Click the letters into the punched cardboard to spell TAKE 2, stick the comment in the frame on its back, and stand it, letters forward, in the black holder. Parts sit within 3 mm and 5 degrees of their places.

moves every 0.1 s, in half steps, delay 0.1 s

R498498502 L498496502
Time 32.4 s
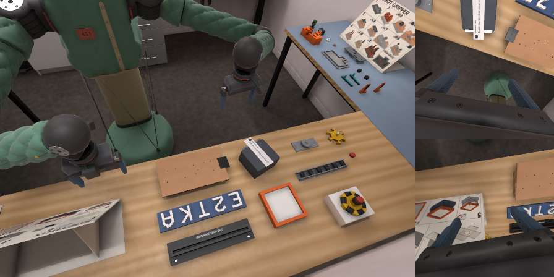C555 R433649316500600502592500538110e319646336 L537649393499600499407499463110e572643503

L498498502
hold
Re505496503 Le497498493
Re504492503 Le496490497
R496498501e501490504 Le496488499
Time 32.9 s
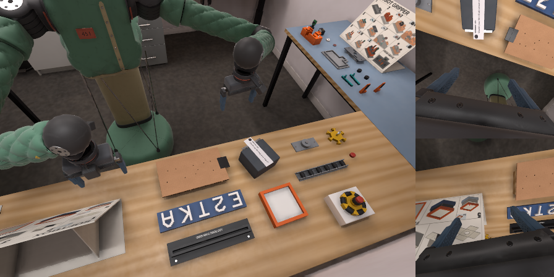C555 R433649316499600502592500538110e319645336 L537649393499600499407499463110e572642504

Re501490504 Le496488499
Re501486504 Le496482499
Re501484506 Le496480501
Re501482506 Le496478501
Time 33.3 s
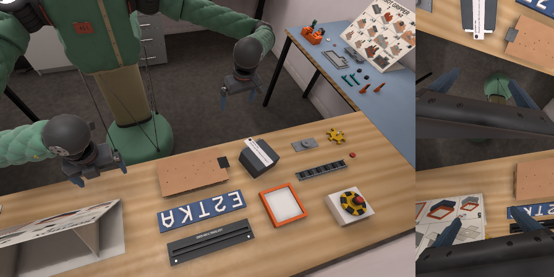C555 R433649316499600502592500538110e317641337 L537649393499600499407499463110e571637506

Re501482506 Le496478501
Re503484507 Le494482499
R498498502e503482507 Le494478499
Re503482507 Le494478499
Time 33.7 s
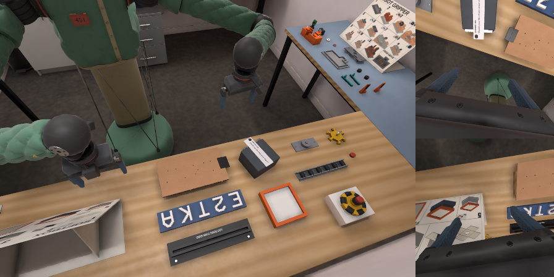C555 R433649316499600502592500538110e316637339 L537649393499600499407499463110e571630509

Re503480507 Le494478499
Re503478507 Le494476499
Re503478507 Le494476499
Re505480507 Le495478497
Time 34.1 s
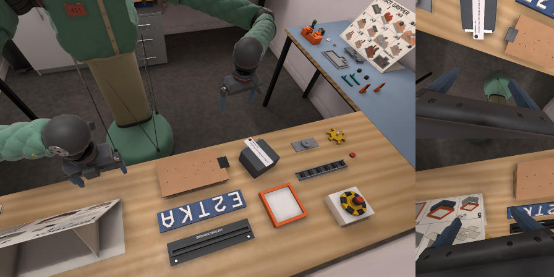C555 R433649316499600502592500538110e314632340 L537649393499600499407499463110e570624511

R498496502e505480507 Le495478497
Re505482505 Le495484495
R498496502e507488504 Le495490493
Re507492504 Le496496491
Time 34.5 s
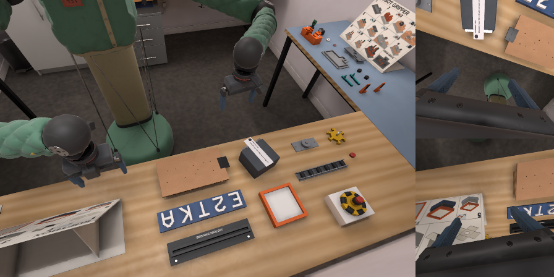C555 R433649316499600502592500538110e313628342 L537649393499600499407499463110e570618513

L498494502
hold
hold
hold
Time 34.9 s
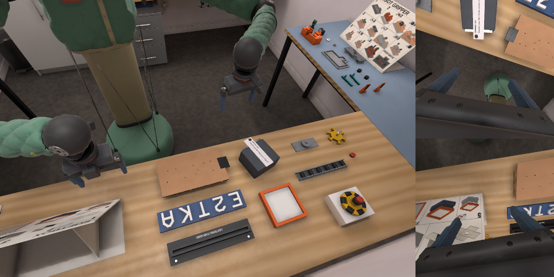C555 R433649316499600502592500538110e313627342 L537649393499600499407499463110e570618513

hold
B500500501
B500500510
B500500527
B500500544
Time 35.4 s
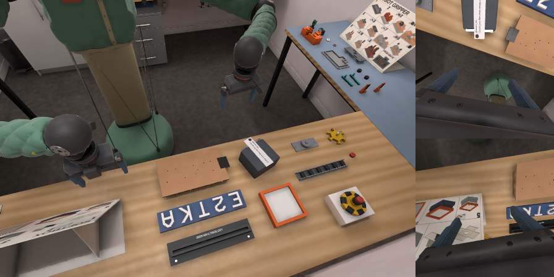C555 R438649317500600502591500541110e320627339 L539649397500600499408499460110e569618521

B500500553
B500500558
B500500558
R494496499 B500500548
